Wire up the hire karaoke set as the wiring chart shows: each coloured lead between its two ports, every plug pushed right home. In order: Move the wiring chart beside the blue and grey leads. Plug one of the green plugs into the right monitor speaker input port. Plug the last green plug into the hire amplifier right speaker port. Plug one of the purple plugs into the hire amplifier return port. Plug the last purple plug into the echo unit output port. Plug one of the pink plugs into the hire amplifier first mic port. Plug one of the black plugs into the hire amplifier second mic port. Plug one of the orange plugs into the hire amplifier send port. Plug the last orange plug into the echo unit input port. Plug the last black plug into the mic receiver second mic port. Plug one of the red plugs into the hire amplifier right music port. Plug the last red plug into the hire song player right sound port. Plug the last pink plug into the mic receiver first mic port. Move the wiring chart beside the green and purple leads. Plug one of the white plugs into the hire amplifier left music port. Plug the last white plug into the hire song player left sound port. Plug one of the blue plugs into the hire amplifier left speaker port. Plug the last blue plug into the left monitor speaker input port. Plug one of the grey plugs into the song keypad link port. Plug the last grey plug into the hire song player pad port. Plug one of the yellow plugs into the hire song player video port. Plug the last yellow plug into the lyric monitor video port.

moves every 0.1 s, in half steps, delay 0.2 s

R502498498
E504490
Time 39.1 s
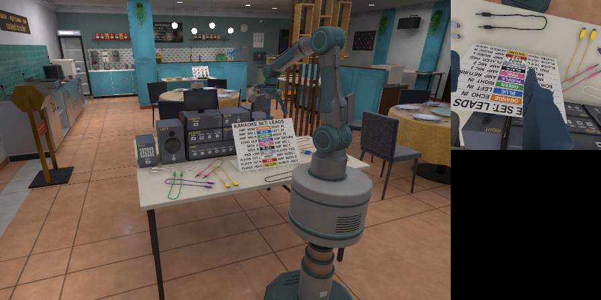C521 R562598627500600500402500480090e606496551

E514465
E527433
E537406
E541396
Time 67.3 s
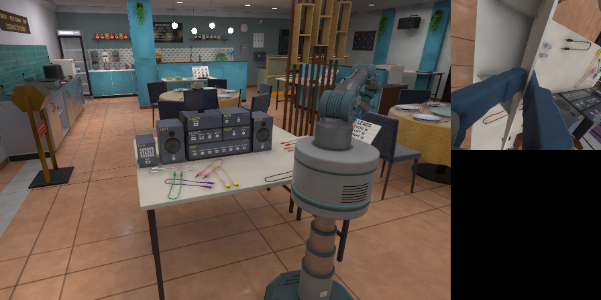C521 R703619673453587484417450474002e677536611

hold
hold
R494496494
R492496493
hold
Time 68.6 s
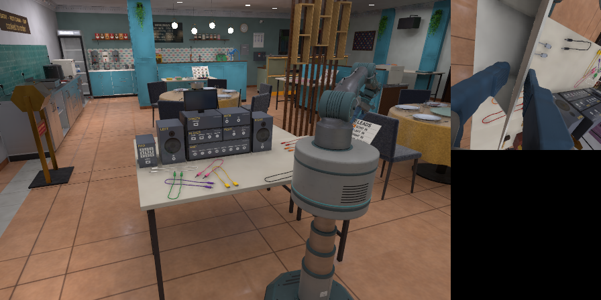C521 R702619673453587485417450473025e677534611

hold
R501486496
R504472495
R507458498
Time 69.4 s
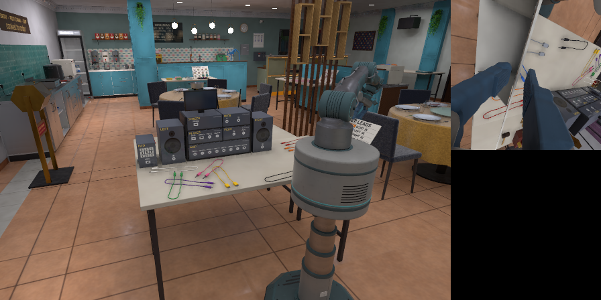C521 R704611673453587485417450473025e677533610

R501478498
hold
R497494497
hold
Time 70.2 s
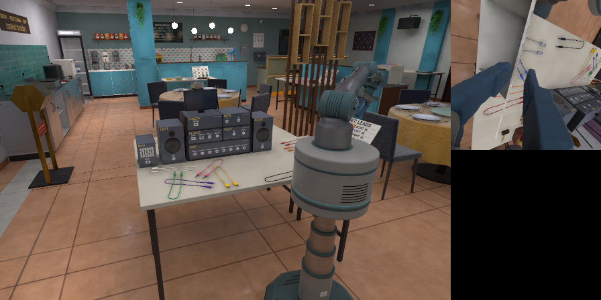C521 R705605673453587485418450473025e677533610

R461472496
R441454493
R432446490
R427446491
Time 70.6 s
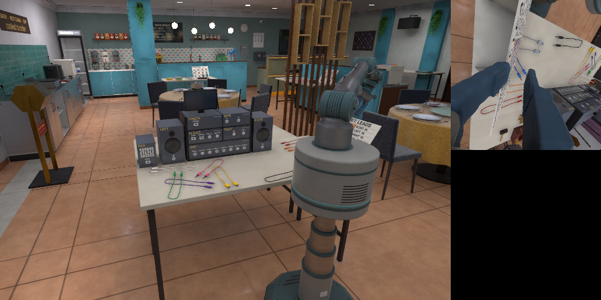C521 R700602673452587484418450473028e675527609

R426454495501500498500
R422464495503502497500
R416470494508502496500
R413478491509502497500
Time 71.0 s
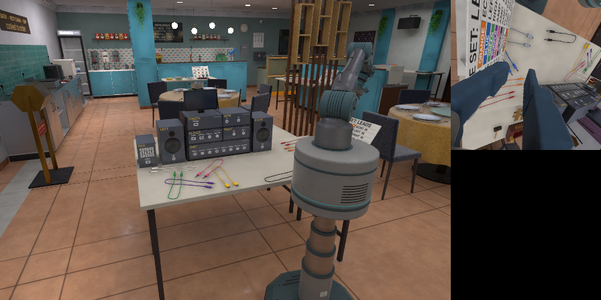C521 R685592672454587485417451473028e666510606

R413482491510502495500
R413482491510502495500
R413478492513502493500
R413482490512502493500
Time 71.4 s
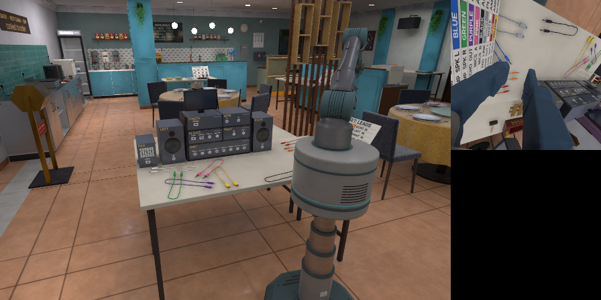C521 R667588671457590492415456471028e655494600

R413488490510502495500
R413490490510502495500
R411488492510502495500
R409482491512502495500
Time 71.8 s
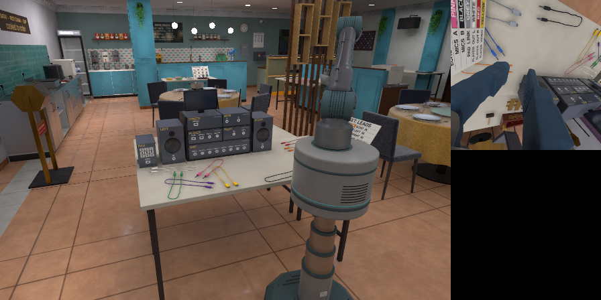C521 R649586670461592500412462470028e643483593

R409478490512502495500
R412482489512502493500
R412486489511502493500
R412486493510502495500
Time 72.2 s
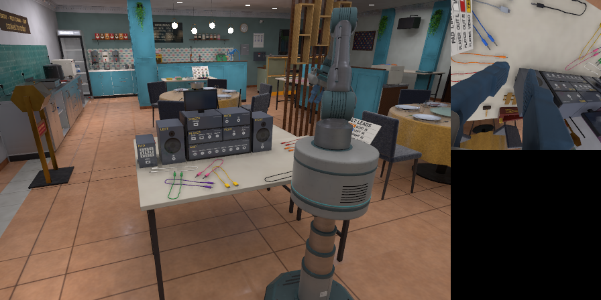C521 R630583668465593508410469468028e632474585

R412482495512502495500
R412482495512502495500
R413482491512502495500
R411482491510502495500
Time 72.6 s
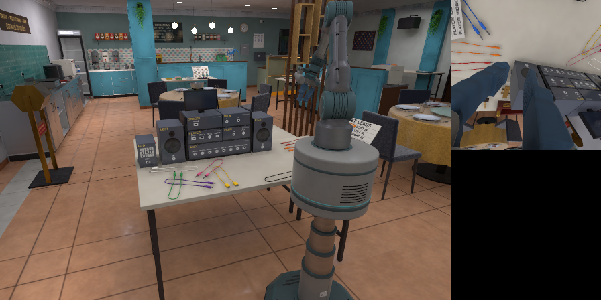C521 R612580667470594516409476467028e623469578

R411482491510502495500
R411484491512502495500
R411484491512502495500
R411482490512502495500
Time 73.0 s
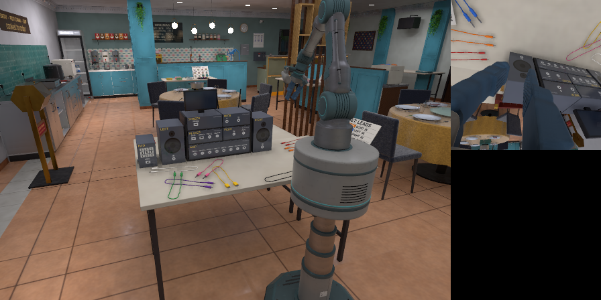C521 R593577666475594524407483467028e615466571

R412484493512502495500
R412486495512502495500
R412486493510502495500
R412484492510502495500
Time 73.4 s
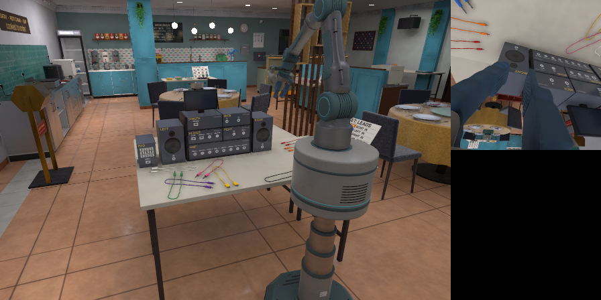C521 R575574665480593532406490468028e609464566

R417482491512502495500
R425484493511502497500
R435488494509500497500
R449494495507500498500
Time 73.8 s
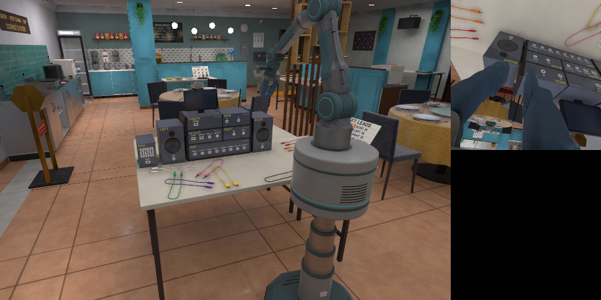C521 R556572664484591539405497469028e602464564

R464496495504500499500
R485496495
hold
hold
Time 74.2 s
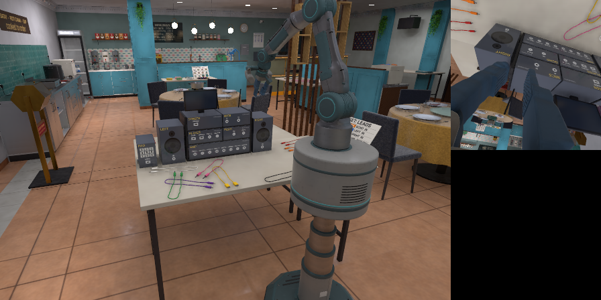C521 R546571663486589543405500469028e598465564

R503498499
hold
hold
hold
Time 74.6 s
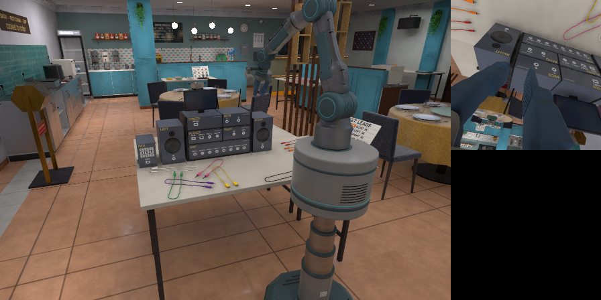C521 R546571663486589543405500469028e598465564

R506498500
hold
hold
hold
hold
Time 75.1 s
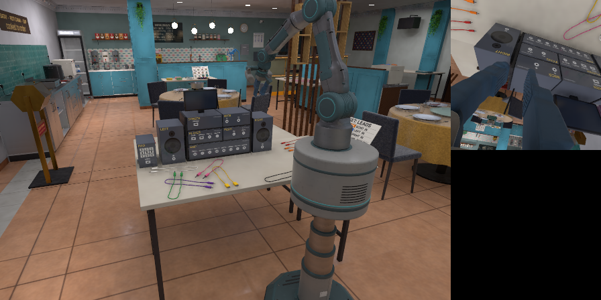C521 R547571663486589543405500469028e598465564

R503502497
R503510497e499516504
R503520499e499528502
R503528499e499536502
R503534499e497540503
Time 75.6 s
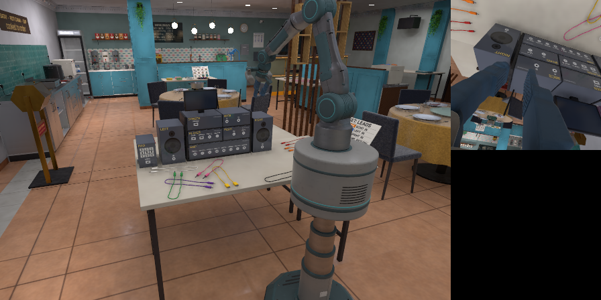C521 R547573663486589543405500469028e598466564

R503544497e496544505
R501552496e495546509
R501546498e496544507
R501538498e497544503
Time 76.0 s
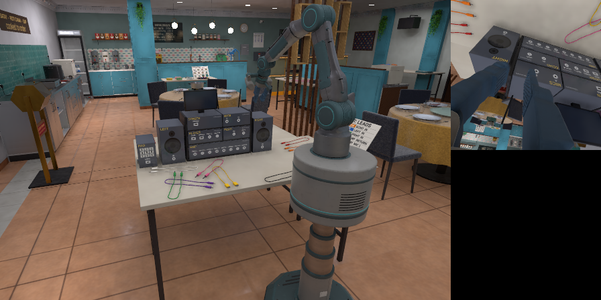C521 R547582663486589543405500469028e598474565

R503538499e499544504
R503538499e499544504
R503540499e497544503
R503540499e497544503
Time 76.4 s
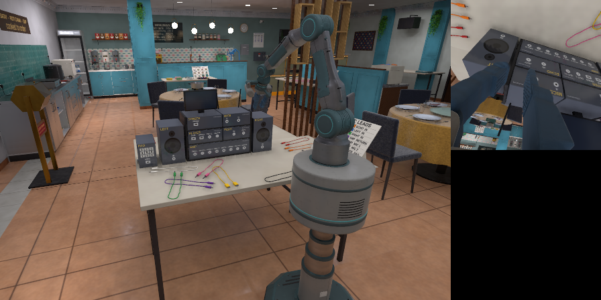C521 R547591663486589543405500469028e597483565

R503538497e497544503
R503536497e499542502
R501540496e497544503
R501540498e497544503
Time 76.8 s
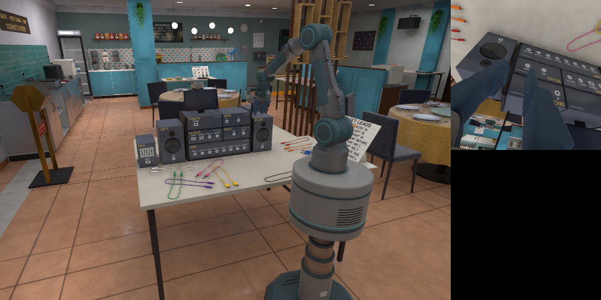C521 R547600663486589543405500469028e597492565

R501538498e497544503
R503538499e497544503
R503540499e499544504
R503542499e497544503
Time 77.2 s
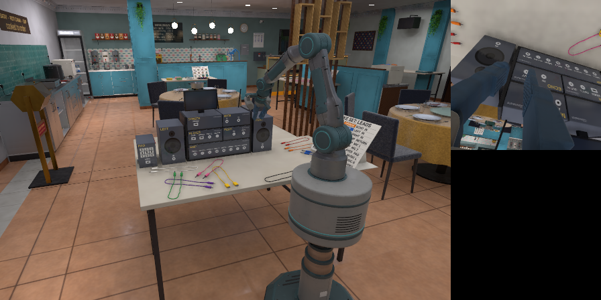C521 R547609663486589543405500469028e597501565

R503538499e497544503
R503538499e497544503
R501538498e497544503
R501540498e497544503
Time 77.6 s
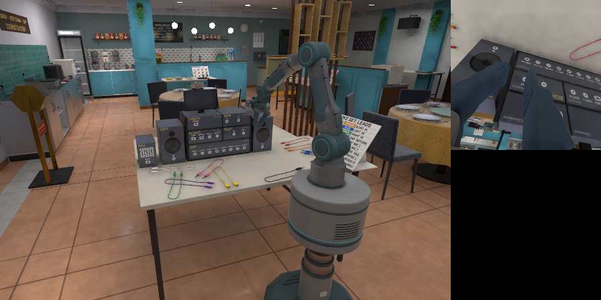C521 R547618663486589543405500469028e597510565

R501538496e499544502
R503538497e499544502
R503540499e497544503
R503540499e497544503
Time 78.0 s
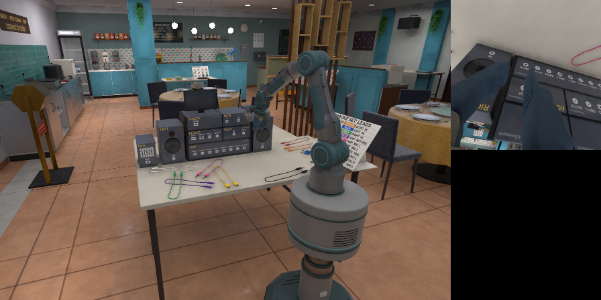C521 R547627663486589543405500469028e597519565

R503540499e497544503
R501538498e499544502
R501532498e500544500
R501524498e501538498
